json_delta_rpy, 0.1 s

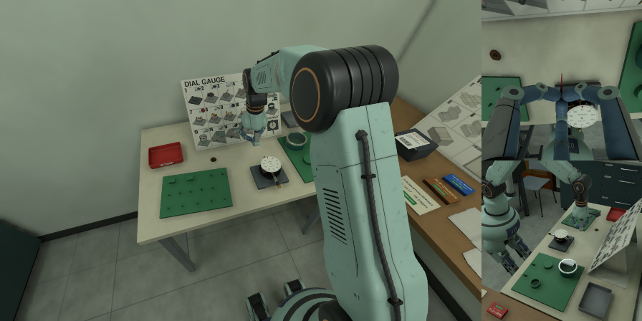R 558 -19 116, 1 0 -100, -57 -82 0, 4, tips 0 -11 132, 9 5 132, -9 5 132. Base. Head -17 50. Camera 48 188 649, 62 -19 -77, -29 -96 0

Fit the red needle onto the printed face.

{"arm": {"position": {"x": -23.9, "y": -9.7, "z": 1.8}, "rotation": {"roll": 0.1, "pitch": 0.1, "yaw": 1.1}, "grip": 0.00}}
